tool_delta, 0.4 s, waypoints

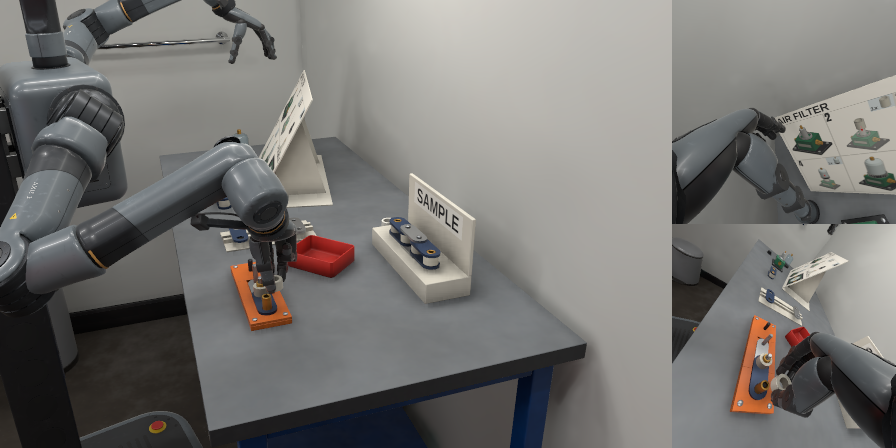R -116 485 885, 4 100 2, 8 -2 100, 20, tips 17 28 123, 25 65 124, 6 65 124, -14 43 57. L -234 238 1695, 1 100 0, -85 1 -53, 96, tips 17 13 122, 29 -106 123, 6 -107 125, -18 -107 121. Base. Camera 560, -1 40 92, 100 2 0

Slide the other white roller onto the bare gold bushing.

R514499506499501495486t500509498i500495499m500495498r500499500 L500499500499500500500 B500500500
